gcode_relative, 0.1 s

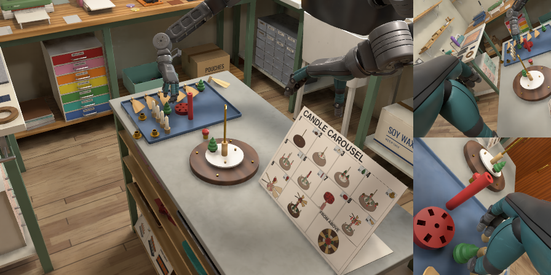R 451 -442 81, 26 5 -96, -1 100 5, 45, tips 15 17 124, 23 76 125, 6 77 125, -10 40 66. L 400 344 461, 7 -16 -98, -40 90 -18, 96, tips 15 12 123, 21 -106 124, 4 -106 125, -13 -107 122. Base. Camera 1013 968 956, -38 -72 -58, -88 47 -1

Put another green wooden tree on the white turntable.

T1 G91 G1 X0.1 Y0.2 Z-2.1 A0.0 B0.0 C0.0 S45.2
